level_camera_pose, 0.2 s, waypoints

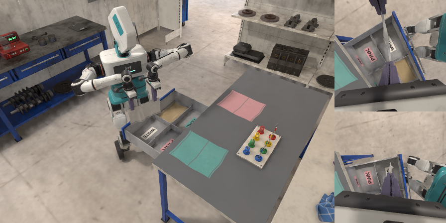R -265 1041 1180, 0 100 0, -51 0 86, 2. L -114 1039 1270, -1 100 0, -51 0 86, 2. Base. Camera 2052, -2 67 74, 100 2 0
R434760545500600500449500586002 L471760568499600500449500586002 B500500500

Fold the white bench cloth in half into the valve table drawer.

L472760568500600500449500586000 B512501589
